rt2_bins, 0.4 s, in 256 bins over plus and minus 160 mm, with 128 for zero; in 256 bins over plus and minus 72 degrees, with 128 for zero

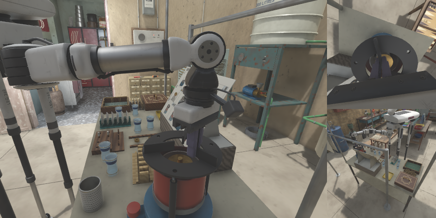R 870 -196 243, -1 -1 -100, -57 -82 1, 6. Base. Camera 854 -536 471, -16 92 -35, 98 18 2

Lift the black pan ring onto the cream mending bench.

0 128 128 135 128 127 128 255 128 128 128
